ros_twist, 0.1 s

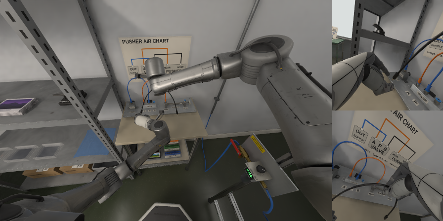R 710 73 290, 14 -1 -99, 98 -12 14, 0, tips 17 44 135, 18 55 135, 7 48 67, -11 46 60. L 651 197 116, 80 21 -56, 8 -97 -25, 13, tips 15 -30 134, 17 -71 136, 7 -47 80, -11 -43 71. Base. Head 3 44. Camera 138 5 670, 71 4 -70, 5 -100 0

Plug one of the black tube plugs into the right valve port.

right_twist: {linear: {x: 0.000, y: 0.000, z: 0.000}, angular: {x: 0.00, y: 0.00, z: 0.00}}
right_gripper: {position: 0.000}
right_thumb: {thumb_x: 0.000, thumb_y: 0.000, thumb_z: 0.000}
right_index: {index_x: 0.000, index_y: 0.000, index_z: 0.000}
right_middle: {middle_x: 0.000, middle_y: 0.000, middle_z: 0.000}
right_ring: {ring_x: 0.000, ring_y: 0.000, ring_z: 0.000}
left_twist: {linear: {x: 0.000, y: 0.000, z: 0.000}, angular: {x: 0.00, y: 0.00, z: 0.00}}
left_gripper: {position: 0.012}
left_thumb: {thumb_x: 0.000, thumb_y: 0.000, thumb_z: 0.000}
left_index: {index_x: 0.000, index_y: 0.000, index_z: 0.000}
left_middle: {middle_x: 0.000, middle_y: 0.000, middle_z: 0.000}
left_ring: {ring_x: 0.000, ring_y: 0.000, ring_z: 0.000}
cmd_vel: {linear: {x: 0.007, y: 0.000}, angular: {z: -0.01}}
head: {pan: 0.00, tilt: 0.00}
